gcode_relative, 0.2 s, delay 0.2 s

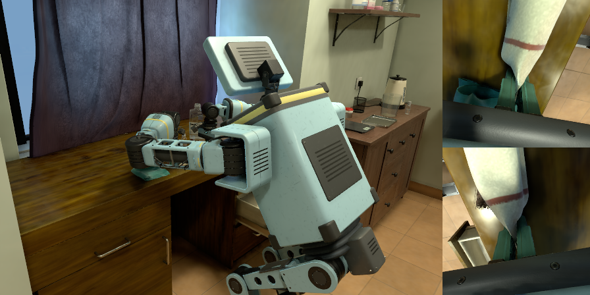R 561 -114 779, 0 0 -100, 100 0 0, 5. L 564 118 781, 0 0 -100, -100 0 0, 5. Base. Camera -534 986 1399, 63 -69 -36, -73 -69 4

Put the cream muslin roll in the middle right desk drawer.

T1 G91 G1 X-0.5 Y-0.4 Z8.8 A0.0 B0.0 C0.0 S5.0
T2 G91 G1 X-0.6 Y-0.4 Z9.0 A0.0 B0.0 C0.0 S4.8
